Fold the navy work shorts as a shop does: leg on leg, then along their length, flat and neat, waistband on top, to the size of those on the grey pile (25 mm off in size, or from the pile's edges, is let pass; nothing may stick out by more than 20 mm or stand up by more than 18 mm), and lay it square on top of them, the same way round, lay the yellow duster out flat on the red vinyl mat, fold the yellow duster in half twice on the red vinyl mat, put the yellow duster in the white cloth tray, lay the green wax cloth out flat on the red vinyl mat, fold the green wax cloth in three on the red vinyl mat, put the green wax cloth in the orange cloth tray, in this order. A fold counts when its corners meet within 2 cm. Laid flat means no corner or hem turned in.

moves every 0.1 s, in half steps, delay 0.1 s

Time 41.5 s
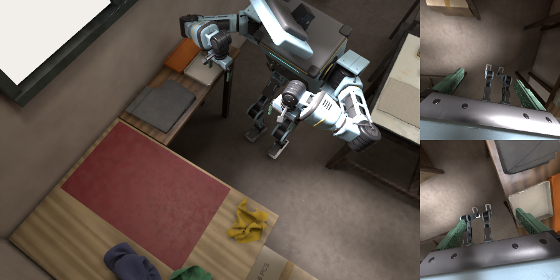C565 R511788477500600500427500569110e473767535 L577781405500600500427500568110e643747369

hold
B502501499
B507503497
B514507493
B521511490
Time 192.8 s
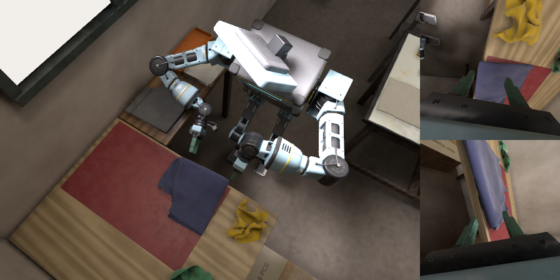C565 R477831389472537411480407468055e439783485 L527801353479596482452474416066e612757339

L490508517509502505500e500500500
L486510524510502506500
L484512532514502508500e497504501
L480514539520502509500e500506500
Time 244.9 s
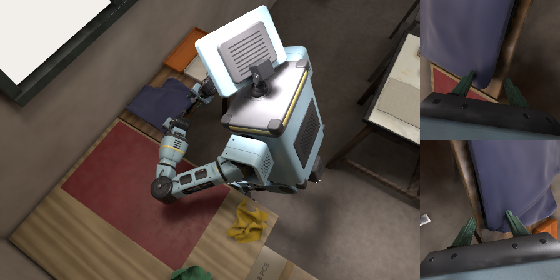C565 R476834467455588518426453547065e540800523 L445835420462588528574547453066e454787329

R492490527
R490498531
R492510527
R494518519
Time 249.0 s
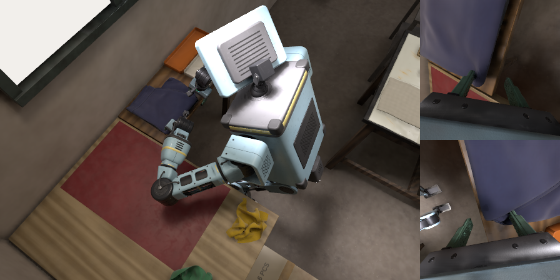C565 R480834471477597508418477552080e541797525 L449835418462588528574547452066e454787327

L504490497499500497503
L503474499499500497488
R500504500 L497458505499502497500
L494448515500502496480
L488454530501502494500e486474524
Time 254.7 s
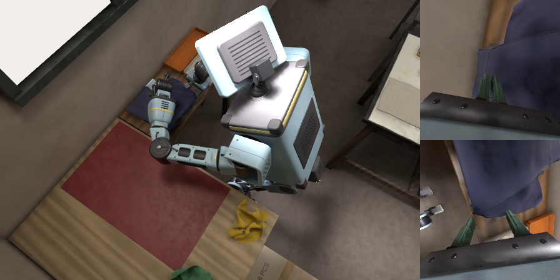C565 R475822476470594513420468551068e539787528 L424816466457580542568559456008e450778366

R477492524505500507500 L530490434508498514500
R479494525504500509496 L528492433509498517504
R479496525504500509500 L530494434509500517500e504506427
R479498525506498510497 L530498434511500518500
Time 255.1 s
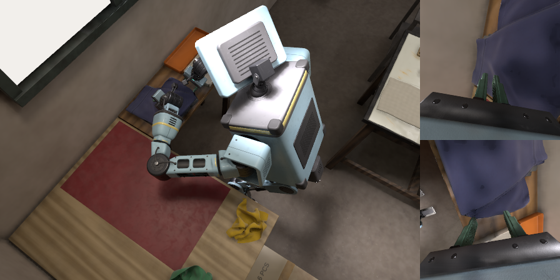C565 R470820482464592515422462549059e540786529 L430813451447571547560570462012e449780349

R479500525506498510500 L531504437512500520500
R481500526505500512496 L533512436512500520505
R480498528505500512500 L532514438512500520500
R481498526505498512497 L533520441510500519500
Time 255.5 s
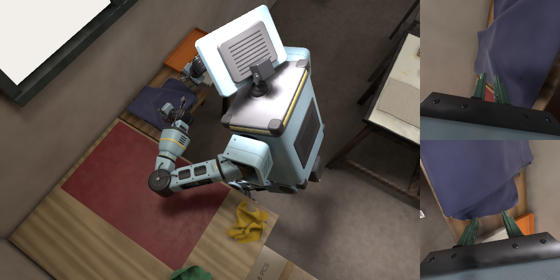C565 R466819487457588518425454547052e542786531 L437814437438558552549581468017e452784333

R481498526506498510500 L534524443511500518500e526526441
R481498526506500510497 L533528445513500518504
R481498526505500512500 L533532445513500518500
R484498525505500512500 L533532450511500518500
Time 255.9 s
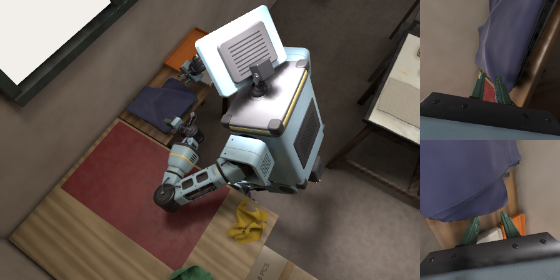C565 R461819493450584521429446545046e545786533 L445819424431544557537590475021e458790320

R487500520504500509500 L527528460508500514500
R489500515503498506500 L518522471506500510500
L508512486503500506500
R499500502500500500503 L502504497501500503504
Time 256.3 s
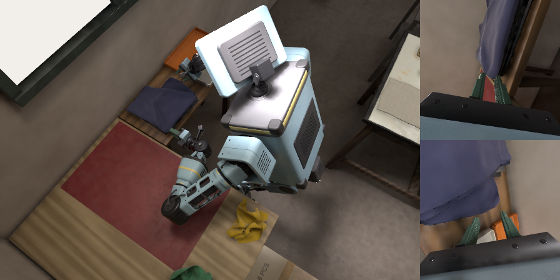C565 R458819497444579523432440542046e547786534 L451825415427533560527594481021e466795310

hold
R500500500500500500495
L500500500500500500497
hold
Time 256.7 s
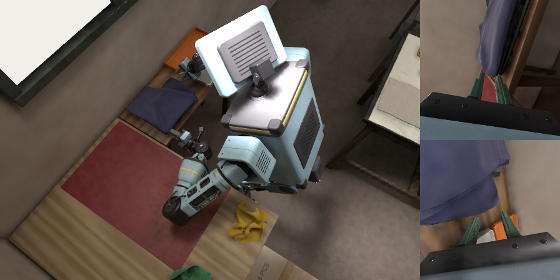C565 R458819498444579524433440542044e547786534 L451825414426532560526595482025e466796310

hold
R497498498497500496497 L493494505496498495500e488486509
R490496497496500491489 L484484512492498489493
R483494497493502487500 L473474519487498482500
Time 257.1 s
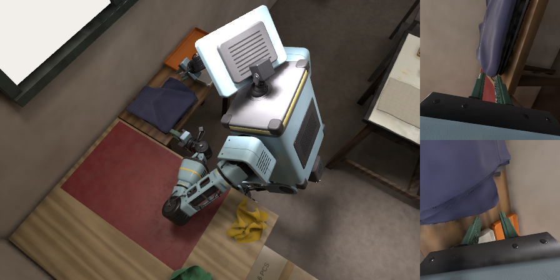C565 R458818497445580523432441543041e547786534 L451825415426533559527594481022e465795311

R482496499493502484492 L468470524483496477495
R480494498492502482500 L465468526481496476500
R480496498490502481492 L463472525482496474500
R480496498490500481500 L460480526481496473500
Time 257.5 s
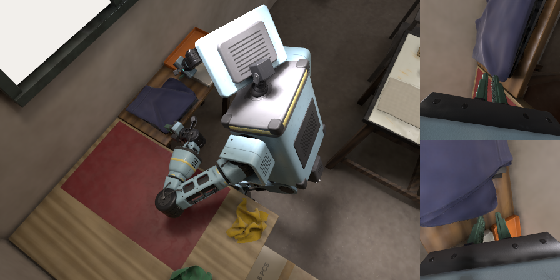C565 R454817497455587519426451547025e541784530 L444818420432550553542586472010e459787317

R483500497490500481496 L461490529481498473497
R483502497493502484500 L460500530482498474504
R482502499495502488500 L456504533482498474500e478472547
R483502497496500491500e478488486 L456506533486500476500
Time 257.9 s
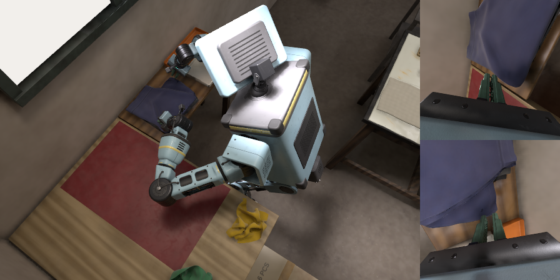C565 R450817496468594513421466550013e534781526 L435816426442570543559572462004e453780326

R483504497495500493496 L456506533487500479500
R483502497495500493500 L456508533486500481500
R485508498496500491500 L456510533486500481495
R485508498497502489500 L456512533485500478500
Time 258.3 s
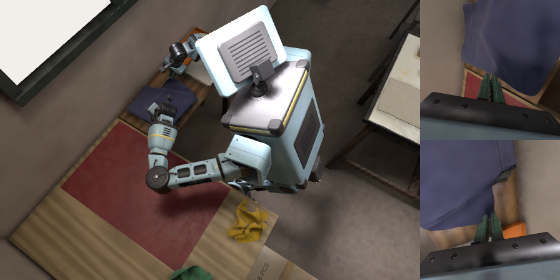C565 R446818496474596510418473551007e529779522 L425817433455583534570556455004e449776337

R486510497497500489493 L461514529483498477500
R490514497494500490500 L471520518483498477500
R497522498496500491500 L485526510485500478500
R498538499498500495500 L495536504492500486500
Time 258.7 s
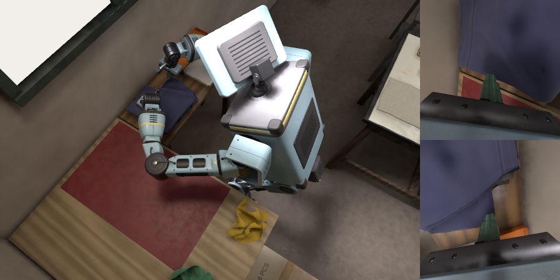C565 R443820495482598507417482552000e525779518 L417821439471593523578537450000e448774351

R500552500 L500546500
R500550500 L500546500
R500534500 L499532502
R500518500 L500518500
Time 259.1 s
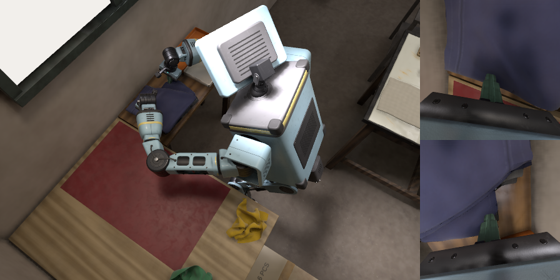C565 R443830495485599506416484552000e524783516 L416830440477595519580530448000e449778355

hold
R500502500
hold
hold
L497504498
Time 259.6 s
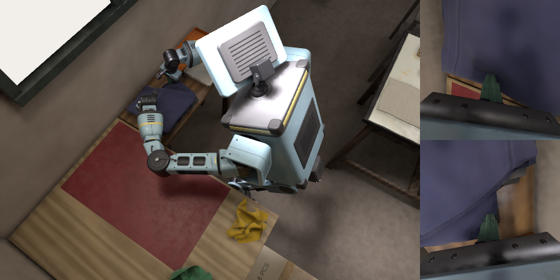C565 R443832495484599506416484552000e525784516 L416831440477595520580530448000e449779355

L493504496
L490504497
L489504496
L489504496
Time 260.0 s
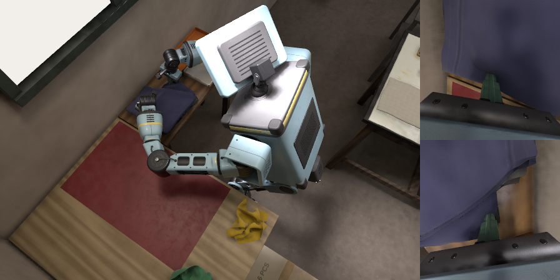C565 R443832495484599506416484552000e525784516 L415831440477595520580530448000e449779355

L489502496
L489502496
L489504496
hold
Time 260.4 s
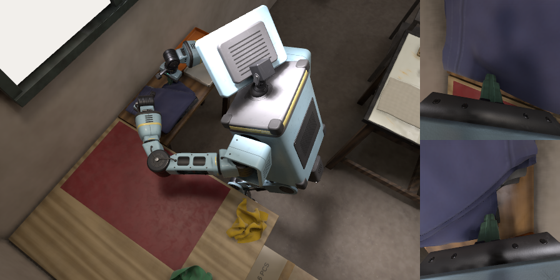C565 R443832495484599506416484552000e525784516 L413831439477595520580530448000e449779355

L494502499
hold
hold
R500500500 L497490498
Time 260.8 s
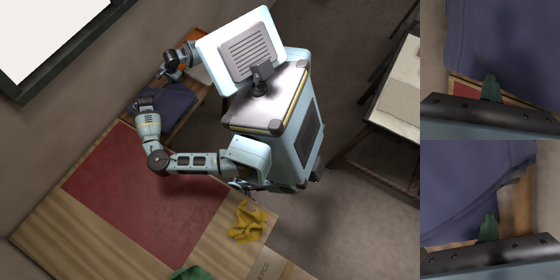C565 R443832495484599506416484552000e525784516 L413831439477595520580530448000e449779355

R502496501 L498476499e497480498
R501494503 L498460499501500503500
R502492505 L503452499503500506514
R505494507 L511458492510500515508
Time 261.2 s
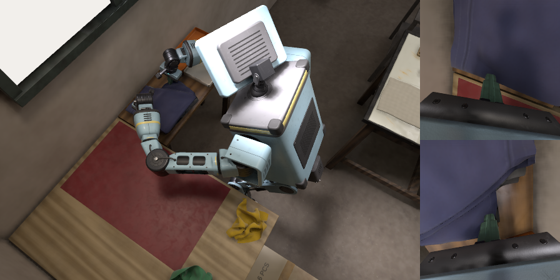C565 R443831496485599506416484552000e525784516 L412825439476595520580531449000e448776354

R507498508 L520472484517500523508
R509500509 L533480475518500526500
R508500511 L542484471517500523504
R508502511 L545486468515502522500
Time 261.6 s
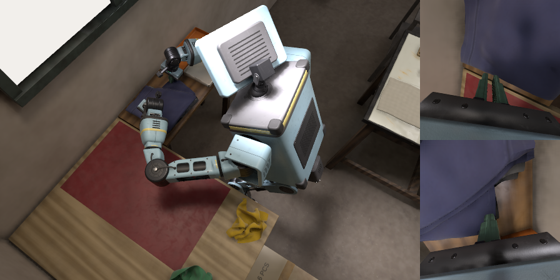C565 R445830498485599506416484552000e526784518 L418819435460587530573550453015e449775343

R506502510 L546488466513502521504
R504500509 L548490467514500519500
R505500507 L547492469514500519507
R504500505 L544496470515500522500e514512455
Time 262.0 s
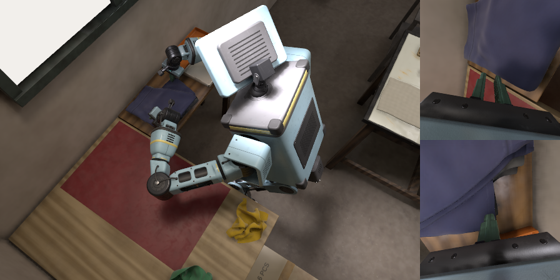C565 R446831500485599506416484552000e528784519 L429816427447575540563566459025e451777330

R503502504e502496505 L543498472516502525511
L545504473518504526500
R501500503 L542510473518504526510
R501506503 L541522475518502526500
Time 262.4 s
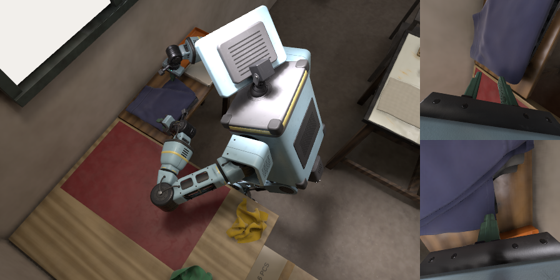C565 R446831500484599506416484552000e528783520 L439816421435558549548581468044e455781320

R501506503 L539528479518502526509
R502506501 L539532480519504524500
R502506501 L536532481517504523504
R500504500 L528528483513502518500
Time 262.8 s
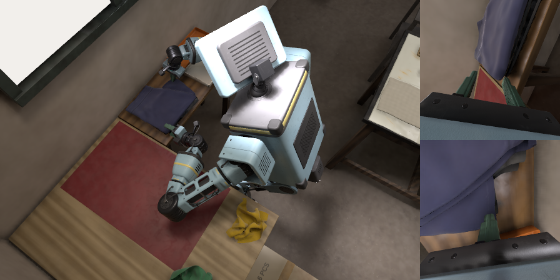C565 R447832501485599506416484552000e529784521 L447823416428538557532592479060e462791313

L519522490508502514500
R500502500 L509512496505502507500
L503502499
hold
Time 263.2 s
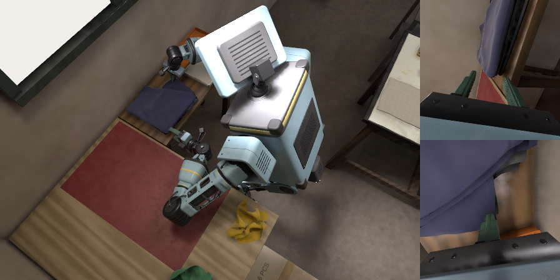C565 R447832501485599506416484552000e529784521 L451826414425529560523596484060e466797310

hold
R500486500
R500470500500500500514
R500458500502500508507 L500500500
R504456497507500516508
